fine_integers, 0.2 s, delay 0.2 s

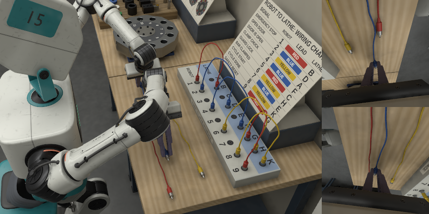R 409 -106 39, 1 -47 -88, 100 -2 2, 14. L 411 271 39, 2 47 -88, -100 -1 -2, 13. Base. Camera 184 -823 973, 20 69 -69, 96 -28 0
40860,-10597,3890,19675,19179,-4740,1351,41102,27085,3851,-19515,19236,4665,1350,0,0,0

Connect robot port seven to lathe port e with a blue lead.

42478,-11341,7798,22003,18419,-1892,0,42557,23551,7779,-21944,18039,1775,0,-5,0,0
